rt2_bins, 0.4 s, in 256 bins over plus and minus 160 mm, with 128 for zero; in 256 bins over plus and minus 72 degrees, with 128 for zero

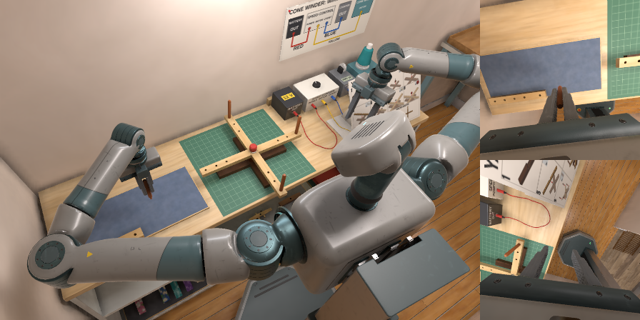R 407 -350 249, -3 14 -99, -97 -25 0, 60. L 485 423 172, -1 0 -100, 9 -100 0, 13. Base. Camera -155 410 1101, 54 -27 -80, -42 -90 3

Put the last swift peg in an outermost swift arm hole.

0 128 128 128 128 128 128 135 149 60 128 128 128 128 255 128 128 128
